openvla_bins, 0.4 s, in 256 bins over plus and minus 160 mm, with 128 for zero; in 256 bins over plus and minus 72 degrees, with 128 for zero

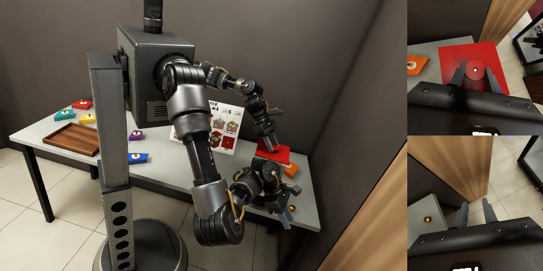R 298 304 825, 43 89 16, -52 39 -76, 32. L 313 52 1047, 40 91 4, -67 32 -67, 41. Base. Camera 841, 13 -84 -52

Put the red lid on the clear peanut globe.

128 128 128 128 128 128 73 128 124 126 128 128 128 70 128 128 128
